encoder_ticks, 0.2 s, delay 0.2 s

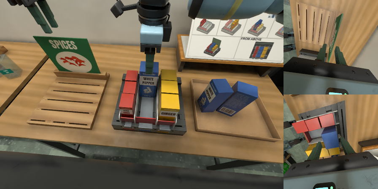R joints 135 10 -91 85 106 -94 -15, 493 6 1031, 0 0 -100, 100 0 0, 61. L joints 143 45 -97 76 -76 104 -58, 574 333 1087, 0 0 -100, 100 0 0, 28. Torso joints 383. Base. Camera 195 6 1275, 58 5 -81, 8 -100 0
3589,2167,1018,3017,3255,980,1882,61,3672,2555,943,2909,1185,3226,1384,28,383,0,0,2048

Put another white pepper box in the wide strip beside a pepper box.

3600,2163,1029,3004,3265,964,1877,61,3672,2555,943,2909,1185,3226,1384,28,383,0,0,2048
